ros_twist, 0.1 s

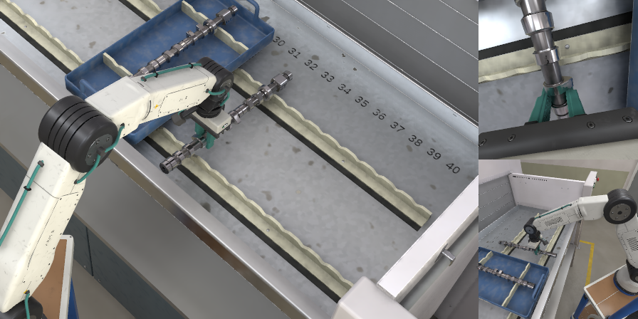R 660 457 45, -1 -2 -100, -71 70 0, 24. Camera 563 -724 1632, 9 57 -81, 100 -4 9

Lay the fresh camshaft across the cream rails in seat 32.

twist: {linear: {x: -0.008, y: 0.002, z: -0.055}, angular: {x: 0.00, y: 0.00, z: 0.00}}
gripper: {position: 0.000}
